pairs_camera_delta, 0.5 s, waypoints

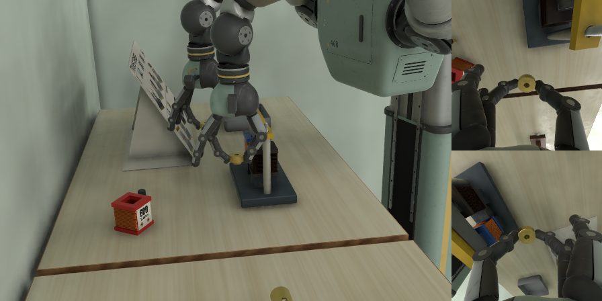R -44 -64 1258, 6 93 36, -97 -2 22, 23, tips 0 -21 144, 23 77 145, 0 20 146, -23 77 145. L 21 9 1070, 5 93 35, 99 -1 -11, 23, tips 0 21 144, 23 -77 145, 0 -20 146, -23 -78 145. Base. Camera 517, -5 -94 -34

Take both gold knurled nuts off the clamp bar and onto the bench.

R: position x=-25 y=+106 z=+25 rotation rx=-0.3 ry=+4.1 rz=+1.5 grip=-15 thumb thumb_x=+0 thumb_y=+14 thumb_z=-5 index index_x=+0 index_y=+0 index_z=+1 middle middle_x=+0 middle_y=-23 middle_z=-9 ring ring_x=+0 ring_y=+0 ring_z=+0 | L: position x=-13 y=+102 z=+16 rotation rx=+0.0 ry=-4.4 rz=-1.0 grip=-15 thumb thumb_x=+0 thumb_y=-14 thumb_z=-5 index index_x=+0 index_y=+0 index_z=+1 middle middle_x=+0 middle_y=+23 middle_z=-9 ring ring_x=+0 ring_y=+0 ring_z=+0 | base forward=+0 left=+0 turn_left=+0.0
